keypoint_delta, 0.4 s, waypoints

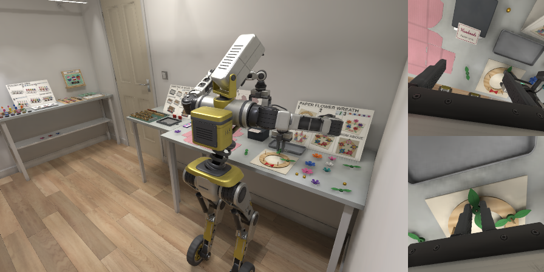R 438 630 1176, 0 100 0, 77 0 -64, 17. L 338 419 1349, 0 100 0, 83 0 -56, 110. Base. Camera 672, -2 40 91, 100 4 0

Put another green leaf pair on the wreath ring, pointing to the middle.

R500510500508499494493499506 L500500500
